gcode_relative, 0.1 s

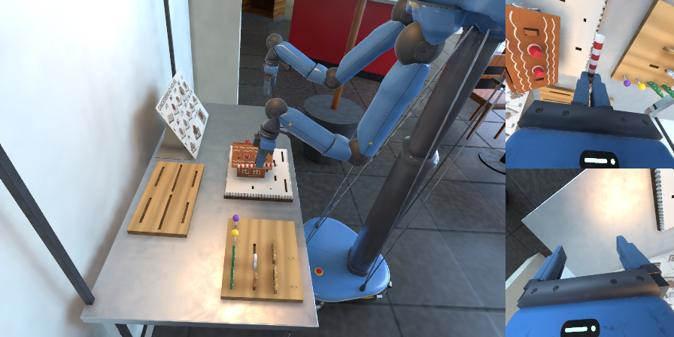R 584 -255 239, 0 0 -100, 0 100 0, 94. L 452 288 194, 14 10 -99, -41 91 4, 10. Base. Camera 243 1095 872, 21 -73 -65, -94 -33 7

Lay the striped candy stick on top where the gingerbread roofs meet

T2 G91 G1 X10.6 Y-21.1 Z6.1 A0.1 B-0.4 C-0.7 S0.0
